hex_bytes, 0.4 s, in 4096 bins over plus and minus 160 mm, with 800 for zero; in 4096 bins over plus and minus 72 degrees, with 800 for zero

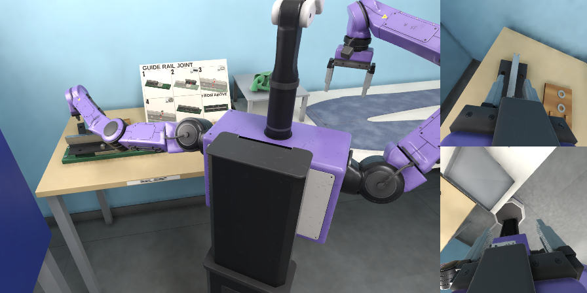R 372 359 833, 0 100 0, 91 0 -42, 94. L -633 645 1216, -30 74 60, 90 0 44, 42. Base. Camera 1527, -1 56 83, 100 1 0

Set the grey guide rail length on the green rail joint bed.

80080080080080080000071B80D8FF8008008008CA800800800
